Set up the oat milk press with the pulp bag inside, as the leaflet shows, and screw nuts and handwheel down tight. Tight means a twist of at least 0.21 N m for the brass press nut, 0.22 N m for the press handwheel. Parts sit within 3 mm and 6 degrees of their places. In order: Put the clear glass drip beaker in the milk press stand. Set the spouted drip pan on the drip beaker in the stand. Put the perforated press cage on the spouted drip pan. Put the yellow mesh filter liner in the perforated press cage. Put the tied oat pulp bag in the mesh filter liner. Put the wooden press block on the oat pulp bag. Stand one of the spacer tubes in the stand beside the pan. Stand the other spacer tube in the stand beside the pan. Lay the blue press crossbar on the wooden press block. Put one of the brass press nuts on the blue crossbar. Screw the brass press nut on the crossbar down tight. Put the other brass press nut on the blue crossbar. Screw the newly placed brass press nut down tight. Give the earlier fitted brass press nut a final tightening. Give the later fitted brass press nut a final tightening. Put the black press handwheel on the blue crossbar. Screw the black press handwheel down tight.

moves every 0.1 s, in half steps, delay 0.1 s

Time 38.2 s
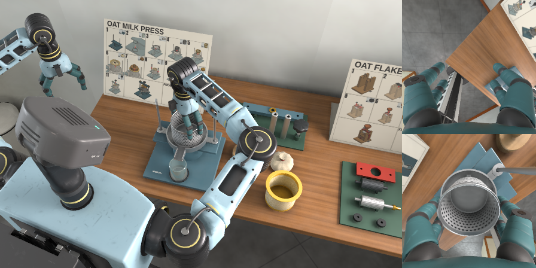C553 R487728435500600500551500414094t519445632i519555632m481555632r481445632e533681374 L393702448500600500586500550083t518550631i519450631m481450631r481550631e333674409

Rt500502501i500496501m500496501r500504501
Rt500499500i500501500m500501500r500499500
R501500497t500497500i500503500m500503500r500497500
R501486497t500495500i500505500m500505500r500495500
R501470495t500491500i500508500m500508500r500492500
R506452487t500492499i500507499m500507499
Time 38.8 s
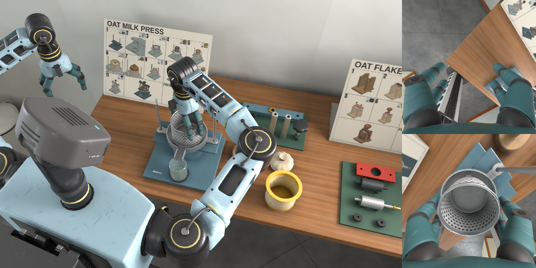C553 R487726435500600500550500414107t519438632i519561632m481561632r481439632e533680374 L393702448500600500586500550083t518550631i519450631m481450631r481550631e333674409

R515444475t500496499r500496499
R536444443
R555454410
R574468383r500499500
R587484370
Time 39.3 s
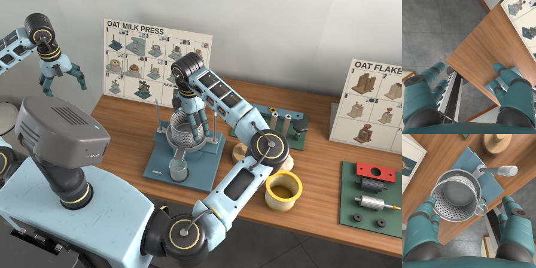C553 R494716423500600501550501414112t519434631i519566631m481566631r481434631e543677365 L393702448500600500586500550083t518550631i519450631m481450631r481550631e333674409

R601500370
R613516382
R626530400
R637540417
R644546433
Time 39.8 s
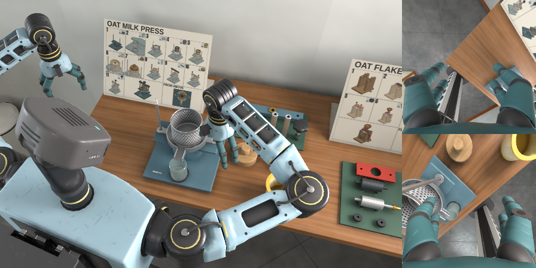C553 R517720401499600501550501414112t519434631i519566631m481566631r481434631e559681338 L393702448500600500586500550083t518550631i519450631m481450631r481550631e333674409

R649550444
R652552454
R653554458
R647552460
R635548460
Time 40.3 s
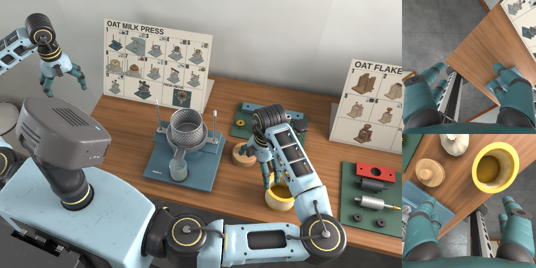C553 R548730391499600500550501414112t519434631i519566631m481566631r481434631e561685316 L393701448500600500586500550083t518550631i519450631m481450631r481550631e333674409

R609538467
R577526476
R543514486
hold
R505502497501500497500
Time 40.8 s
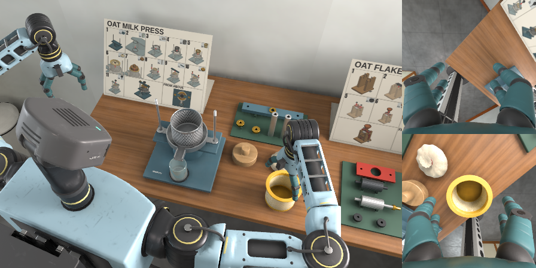C553 R563735387499600500550500414112t519434631i519566631m481566631r481434631e561685311 L393701448500600500586500550083t518550631i519450631m481450631r481550631e333674409

hold
hold
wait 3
R497498499
R496498500
hold
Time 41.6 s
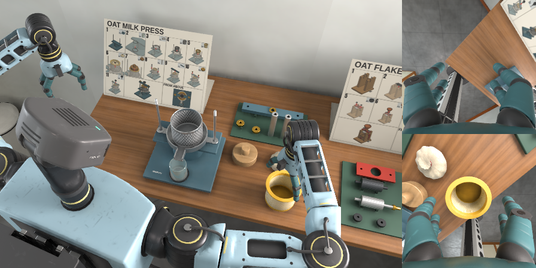C553 R563736387500600500550500414112t519434631i519566631m481566631r481434631e561685311 L393701448500600500586500550083t518550631i519450631m481450631r481550631e333674409

hold
hold
R499510498
R498526497
R500546496
R500558496
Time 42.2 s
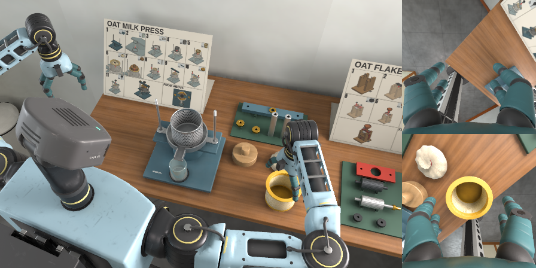C553 R563738387500600500550500414112t519434631i519566631m481566631r481434631e561686311 L393701448500600500586500550083t518550631i519450631m481450631r481550631e333674409

R500556496
R498546497
R499528498
hold
hold
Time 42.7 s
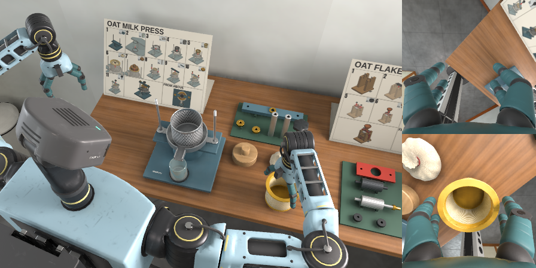C553 R563748387500600500550500414112t519434631i519566631m481566631r481434631e561687311 L393701448500600500586500550083t518550631i519450631m481450631r481550631e333674409

hold
hold
Rt500512500i500488500m500488500r500512500
Rt500504502i500495502m500495502r500505502
Rt500503500i500497500m500497500r500503500
Rt500502500i500498500m500498500r500501500
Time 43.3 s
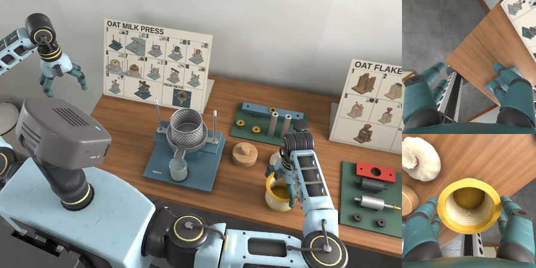C553 R563748387500600500550500414105t519439632i519561632m481561632r481439632e561687310 L393701448500600500586500550083t518550631i519450631m481450631r481550631e333674409

Rt500508501i500490502m500490502r500509502
Rt500512502i500482503m500482503r500517503
R499492498t500512502i500481503m500481503r500518503
R497476499
R483456503
R461434510e504486514
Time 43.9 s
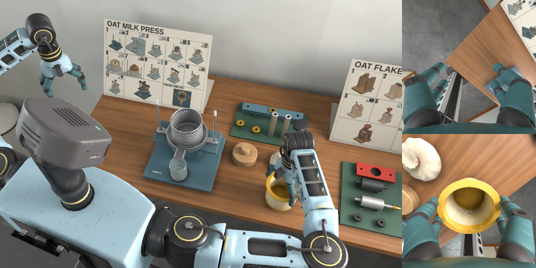C553 R562745387500600500550500414100t519442632i519559632m481559632r481441632e561687310 L393701448500600500586500550083t518550631i519450631m481450631r481550631e333674409

R430418519e506482529
R399408531
R378404539
R369400542
R367400543
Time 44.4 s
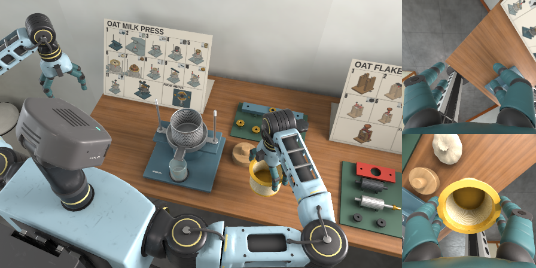C553 R543727393501600500550500413100t519442632i519559632m481559632r481441632e561683320 L393701448500600500586500550083t518550631i519450631m481450631r481550631e334674409

R367398543
R364400543e477462612
R362402542e465444615
R359410546e453426611
R357418554e435414612
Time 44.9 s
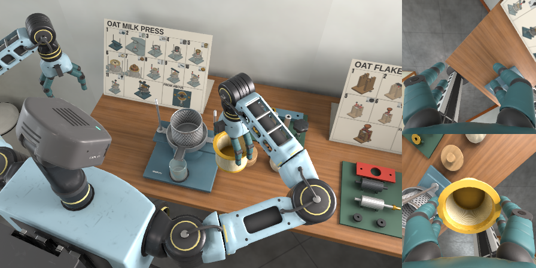C553 R516707403501600500550500414100t519442632i519559632m481559632r481441632e556674342 L393701448500600500586500550083t518550631i519450631m481450631r481550631e333674409

R361436568e422424613
R371456588e408444617
R391480609e402468611
R414502625e396486606
R442514617
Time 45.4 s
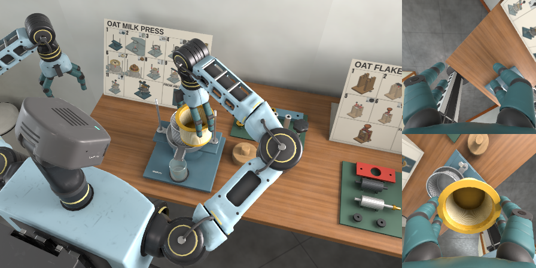C553 R491698422501600499550499414100t519442632i519559632m481559632r481441632e538663365 L393702448500600500586500550083t518550631i519450631m481450631r481550631e333674409

R466516594
R484510559
R494506529
hold
hold
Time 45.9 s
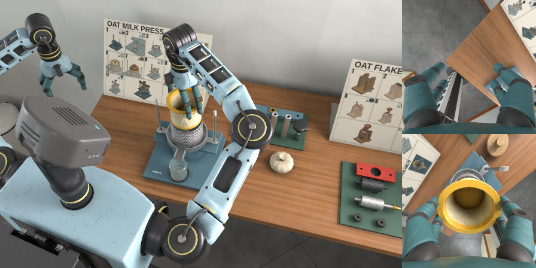C553 R487701435500600499550499414100t519442632i519559632m481559632r481441632e528663373 L393702448500600500586500550083t518550631i519450631m481450631r481550631e333674409

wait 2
R501498497
hold
R502496496
hold
R502498496
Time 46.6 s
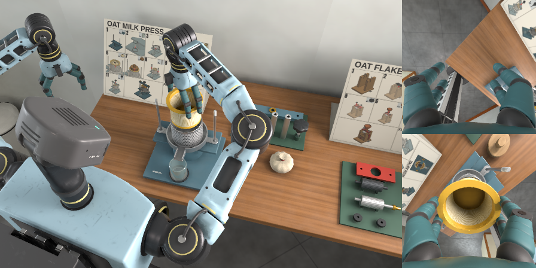C553 R486701435500600500550500414100t519442632i519559632m481559632r481441632e528663373 L393702448500600500586500550083t518550631i519450631m481450631r481550631e333674409

hold
hold
R502508496
R501516497498500501500
R501524497
R501528497
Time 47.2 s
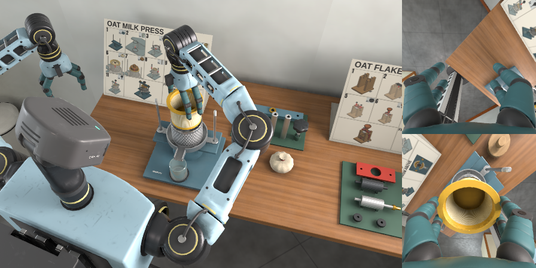C553 R487703435500600499550499414100t519442632i519559632m481559632r481441632e529664373 L393702448500600500586500550083t518550631i519450631m481450631r481550631e333674409

R501538497
R502550496
R502562496
R501570495
R500572496
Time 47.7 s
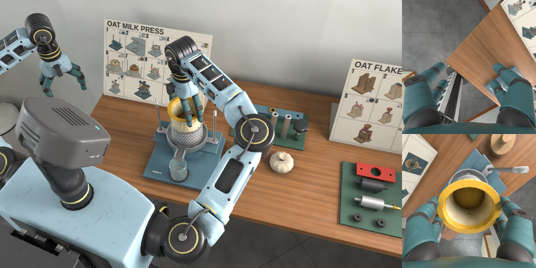C553 R487713435500600499550499414100t519442632i519559632m481559632r481441632e531669373 L393702448500600500586500550083t518550631i519450631m481450631r481550631e333674409

R501570497
R501556497
R502538496
R502520496
hold
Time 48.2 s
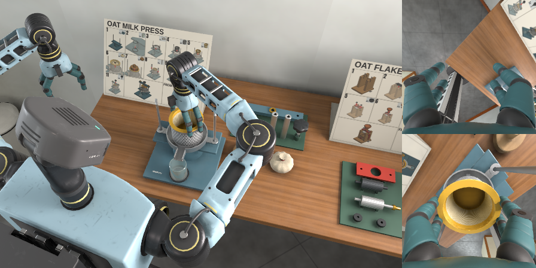C553 R487724435500600499550499414100t519442632i519559632m481559632r481441632e532674373 L393702448500600500586500550083t518550631i519450631m481450631r481550631e333675409

hold
R501500497
hold
Rt499511502m501482503r501515503
Rt500506501i500491502m500491502r500508502
Rt501500500i500499500m500499500r500501500
Rt500498500i500502500m500502500r500498500
Rt500496500i500504500m500504500r500497500
R501492497t500496501
R501478497i500502501
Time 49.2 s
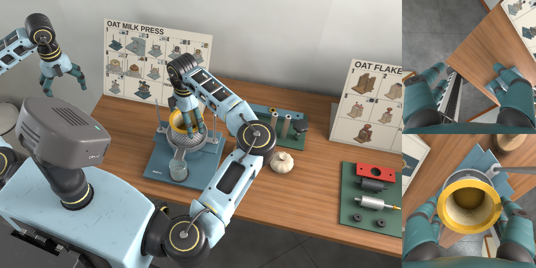C553 R487724435500600499550499414109t519438631i519563631m481563631r481438632e532674373 L393702448500600500586500550083t518550631i519450631m481450631r481550631e333675409

R505460490500498500500t500497500i500502500m500502500r500499500
R516448476500494500500i500502500m500502500r500498500
R538442463500490500500r500497499
R565444456500484500500
R592456467500480500500
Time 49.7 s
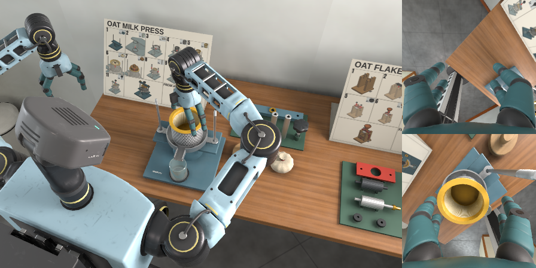C553 R491715431500600500554500416112t519435632i519565632m481565631r481435631e536670369 L393702448500600500586500550083t518550631i519450631m481450631r481550631e333674409

R616476490500474500500
R633498515500472500500t499499500
R644522532500468500500i500501500m500501500
R648542532500466500500
R650556519500466500500
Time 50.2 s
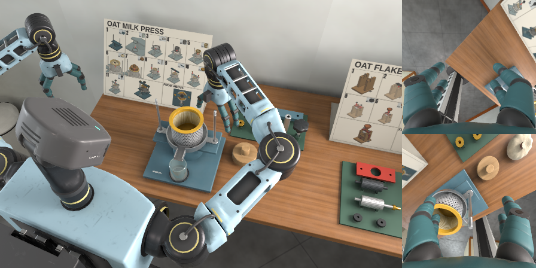C553 R517715433499600499570500429112t518434632i519566632m481566631r481434631e544673362 L393702448500600500586500550083t518550631i519450631m481450631r481550631e333675409

R650566500502466499500
R649570479501466497500
R647574469502468496500
R645576461501470497500e531528455
R638574461502474499500e525524461
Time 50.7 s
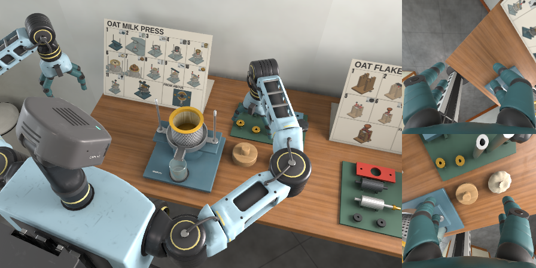C553 R548729431499600499585500447112t518434632i519567632m481567631r481434631e551679354 L393701448500600500586500550083t518550631i519450631m481450631r481550631e333674409

R631570462502478499500
R610560466502482499500
R582544473501488497500
R552526482
hold
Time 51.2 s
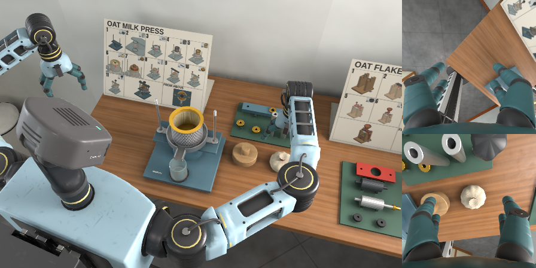C553 R569741425499600499591500458112t518434632i519567632m481567631r481434631e554683350 L393701448500600500586500550083t518550631i519450631m481450631r481550631e333674409

hold
R501500497
R499500498
hold
R499502498t500506500i500494500m500494500r500506500
R499512498t500512500i500487500m500487500r500512500
R498526497r500512500
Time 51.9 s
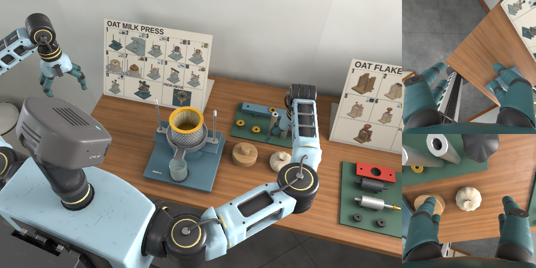C553 R570741424500600500591500458110t518437632i519564632m481564632r481437631e554684349 L393702448500600500586500550083t518550631i519450631m481450631r481550631e333674409

R498544497t500510499i500490499m500490499r500511499
R500558496t500510499i500491499m500490499r500511499
R501556497t500510500i500490500m500489500r500511500
R500548496t500512500i500489500m500488500r500512500
R498528497t500512500i500489500m500488500r500513500
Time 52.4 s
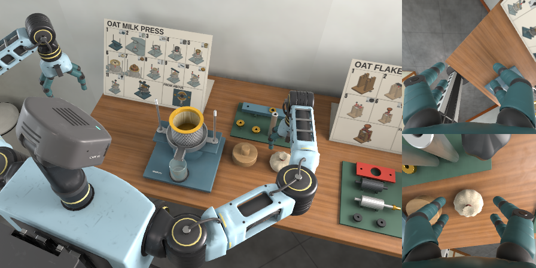C553 R570751424500600499591500458076t518455631i519547631m481546631r481455631e553688350 L393702448500600500586500550083t518550631i519450631m481450631r481550631e333674409

Rt500511500i500489500m500489500r500512500
Rt500510500i500489500m500488500r500511500
Rt500505500i500490500m500495500r500505500
Rt500504500i500495500m500495500r500504500
hold
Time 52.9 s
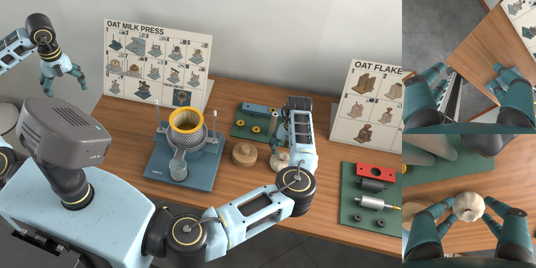C553 R570754424500600500591500458047t518469631i519532632m481532631r481469631e553688350 L393701448500600500586500550083t518550631i519450631m481450631r481550631e333674409

Rt500506498i500493498m500491498r500509498
Rt500501500i500499500m500499500r500501500
R499500498i500499500m500499500
Rm500502501
Rm500501500
R499498498
hold
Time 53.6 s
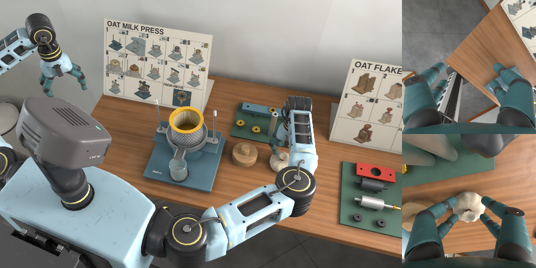C553 R570754424500600500591500458042t518471631i519529631m481529631r481471631e553689350 L393702448500600500586500550083t518550631i519450631m481450631r481550631e333674409

hold
Rt500503501i500499501m500499501r500501501
Rt500519503i500496503m500496503r500504503
Rt500538500i500490507m500490508r500510507
Rt500552490i500485507m500485507r500515507
Rt500548482i500485505m500486505r500514505
Rr500511502
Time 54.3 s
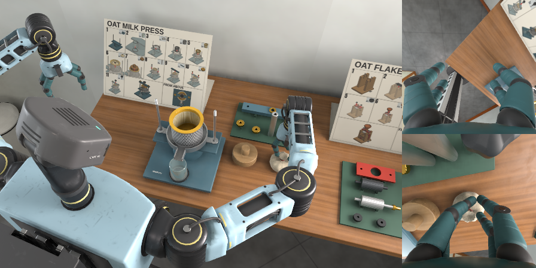C553 R570754424500600500591500458000t518515631i519525640m481518639r481481639e553688350 L393702448500600500586500550083t518550631i519450631m481450631r481550631e333674409

Rt500519488i500488500r500507501
Rt500514490i500486500m500494500
Rt500512491i500487500r500506500
R499494498t500511490i500487500r500511498
R499480498i500490500m500491499r500513498
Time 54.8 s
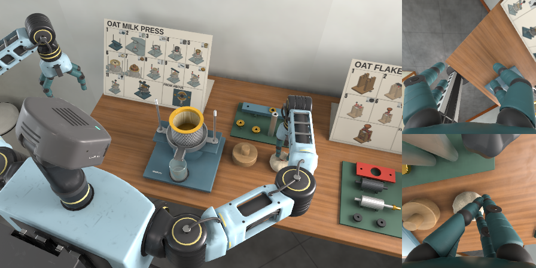C553 R570753424500600500591500458000t518519629i519530641m481519641r481482641e553688350 L393702448500600500586500550083t518550631i519450631m481450631r481550631e333674409

R486456504t500513488m500490498r500514498
R463430516i500492500m500485497r500513497
R432410530t500515486m500483497r500513497
R404398547t500514487i500486499m500486498r500514497
R386394555t500514487i500487499m500484497
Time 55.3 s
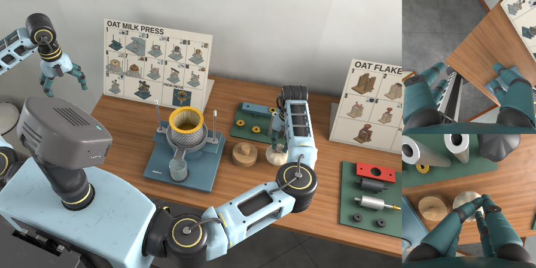C553 R561740429500600500591500458000t518519627i519530641m481519641r481484641e552683352 L393701448500600500586500550083t518550631i519450631m481450631r481550631e333674409

R378394561t500513488i500489500m500480496
R377392559i500492500m500479495r500515497
R376392557m500478495r500516497
R374392555t500512489i500492500m500478495r500518496
R370396556t500511490i500493500m500479494r500520496
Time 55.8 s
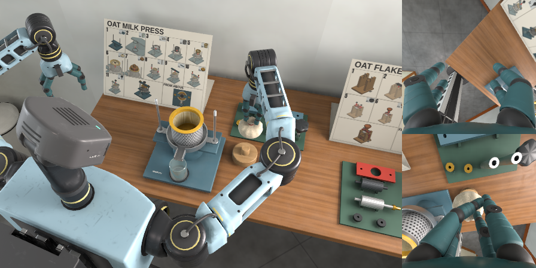C553 R536718441500600500591499458000t518519626i519531641m481516641r481481641e542674365 L393702448500600500586500550083t518550631i519450631m481450631r481550631e333674409

R364408553m500477494r500521495
R354422549t500511490r500522495
R348442534t500510491i500494500m500477493r500524494
R343464516
R357488484i500495499m500476493r500525493
